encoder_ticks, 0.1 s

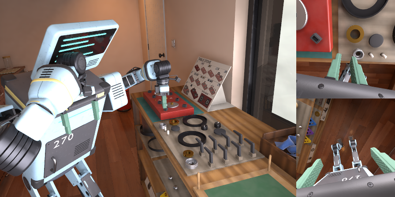R joints 128 17 -56 121 -59 115 -66, 291 -65 1150, 0 0 -100, 0 -100 0, 110. L joints -52 72 100 133 102 -108 66, 261 478 1018, 0 0 -100, 65 -76 0, 22. Torso joints 405. Base. Camera 929 -491 1479, -59 74 -33, 79 60 -8
3500,2238,1416,3424,1373,3356,1302,110,1458,2863,3187,3556,3208,820,2802,22,405,0,0,2048

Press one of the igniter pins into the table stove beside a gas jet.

3500,2238,1416,3424,1373,3356,1302,110,1453,2894,3170,3567,3202,842,2833,22,405,0,0,2048
